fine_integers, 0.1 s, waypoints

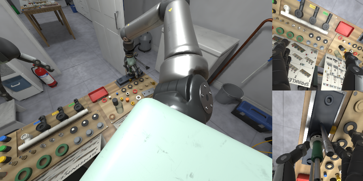R 478 -574 69, 0 0 -100, -100 0 0, 30, tips 0 -25 144, 23 77 145, 0 23 146, -23 77 145. L 557 -67 363, 0 0 -100, 0 -100 0, 126, tips 0 76 145, 23 -74 147, 0 -74 147, -23 -74 147. Camera 96 -67 621, 33 -52 -79, -84 -54 0
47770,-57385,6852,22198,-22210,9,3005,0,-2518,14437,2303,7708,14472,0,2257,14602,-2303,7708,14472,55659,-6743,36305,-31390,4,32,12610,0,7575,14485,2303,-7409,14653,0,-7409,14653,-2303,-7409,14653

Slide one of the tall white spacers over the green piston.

47938,-57277,6252,22228,-22219,-65,1594,0,-1928,14283,2303,7715,14465,0,1091,14278,-2303,7715,14465,55637,-6721,36272,-31401,2,21,12610,0,7575,14485,2303,-7409,14653,0,-7409,14653,-2303,-7409,14653
